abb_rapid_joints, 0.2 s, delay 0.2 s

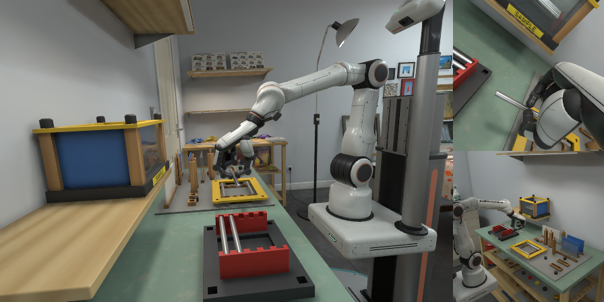R joints -13 -16 121 -24 46 7, 529 101 117, -1 0 -100, 100 1 -1, 0, tips 24 53 154, 26 80 156, 9 64 89, -14 61 80, -31 60 72. Torso joints 356. Base. Camera 599 813 342, -7 -98 -18, -100 8 -5
MoveAbsJ [-13.1,-16.1,121.0,-24.0,46.2,7.4], vmax, fine, tool0;
g_MoveTo 0.0;
Set_thumb [24.3,53.0,154.3];
Set_index [25.9,79.8,156.4];
Set_middle [9.2,64.1,88.7];
Set_ring [-14.1,61.2,79.8];
Set_little [-31.1,59.7,72.4];
Set_torso [355.8];
Set_base [0.0,0.0,0.0];

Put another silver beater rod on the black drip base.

MoveAbsJ [-24.8,-15.5,122.3,-38.1,42.6,30.1], vmax, fine, tool0;
g_MoveTo 0.1;
Set_thumb [25.5,57.3,151.9];
Set_index [26.7,75.3,154.1];
Set_middle [9.2,63.7,89.0];
Set_ring [-14.5,60.8,79.8];
Set_little [-30.6,59.7,72.6];
